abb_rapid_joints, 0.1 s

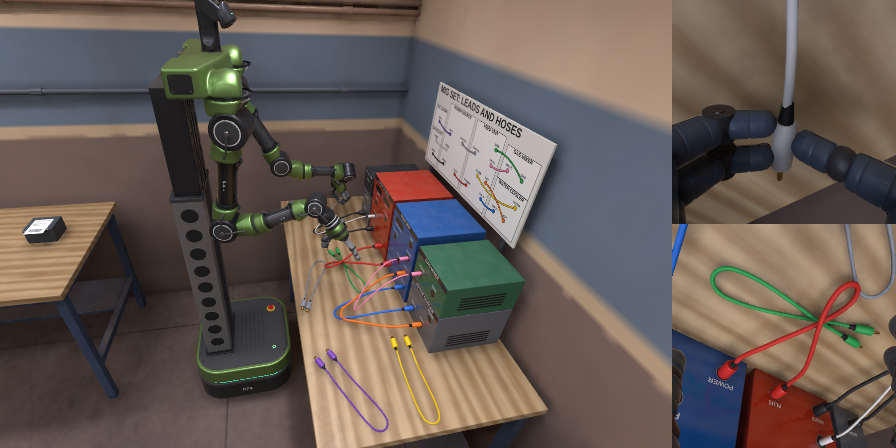R joints 13 -16 130 -8 -71 -142, 437 -281 200, 22 22 -95, -71 70 0, 126, tips 0 -75 146, 12 74 147, -12 74 147. L joints 2 21 64 -37 -103 -50, 575 317 53, 15 12 -98, -65 76 -1, 9, tips 0 13 128, 12 -13 130, -12 -13 130. Torso joints 716. Base. Camera 155 -1332 1061, 20 80 -56, 98 -21 4
T_ROB_R: MoveAbsJ [13.0,-15.8,130.0,-8.3,-71.4,-142.2], vmax, fine, tool0;
T_ROB_R: g_MoveTo 126.1;
T_ROB_R: Set_thumb [0.0,-75.3,145.7];
T_ROB_R: Set_index [11.5,73.9,146.6];
T_ROB_R: Set_middle [-11.5,73.9,147.0];
T_ROB_L: MoveAbsJ [1.8,20.9,64.2,-37.0,-102.8,-49.6], vmax, fine, tool0;
T_ROB_L: g_MoveTo 8.6;
T_ROB_L: Set_thumb [0.0,13.0,128.3];
T_ROB_L: Set_index [11.5,-12.8,129.9];
T_ROB_L: Set_middle [-11.5,-12.7,130.0];
Set_torso [716.0];
Set_base [0.0,0.0,0.0];

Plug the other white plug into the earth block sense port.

T_ROB_R: Set_thumb [0.0,-75.4,145.6];
T_ROB_R: Set_index [11.5,74.0,146.5];
T_ROB_R: Set_middle [-11.5,73.8,147.1];
T_ROB_L: MoveAbsJ [-1.2,18.2,71.5,-38.8,-102.5,-55.8], vmax, fine, tool0;
T_ROB_L: g_MoveTo 0.0;
T_ROB_L: Set_thumb [0.0,10.5,127.1];
T_ROB_L: Set_index [11.5,-10.1,128.4];
T_ROB_L: Set_middle [-11.5,-11.1,129.4];
Set_base [0.0,0.1,0.0];
